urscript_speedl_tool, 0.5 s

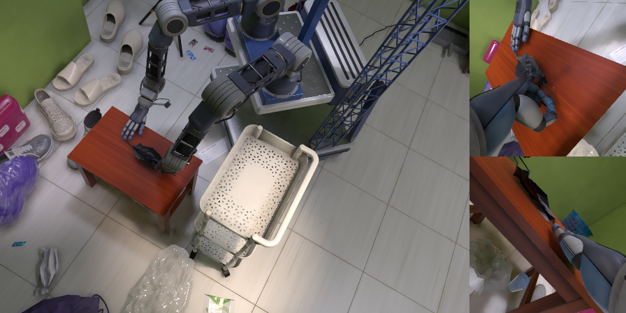R -175 1530 793, -12 95 -29, -44 -31 -84, 25, tips 46 87 62, 22 120 81, 4 129 86, -15 121 82. L -19 1456 573, 30 93 -22, 75 -37 -54, 0, tips 14 -33 91, 16 -43 92, 6 -38 54, -8 -36 48. Camera 1842, 14 90 41, 99 -16 0

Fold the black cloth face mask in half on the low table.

speedl(in_tool([0.001, -0.001, 0.000, 0.00, 0.00, 0.00]), a=5) # right
rq_move(223) # right
set_thumb([0.000, 0.000, 0.000]) # right
set_index([0.000, 0.000, 0.000]) # right
set_middle([0.000, 0.000, 0.000]) # right
set_ring([0.002, 0.000, 0.002]) # right
speedl(in_tool([0.000, 0.000, 0.000, 0.00, 0.00, 0.00]), a=5) # left
rq_move(255) # left
set_thumb([0.000, 0.000, 0.000]) # left
set_index([0.000, 0.000, 0.000]) # left
set_middle([0.000, 0.000, 0.000]) # left
set_ring([0.000, 0.000, 0.000]) # left
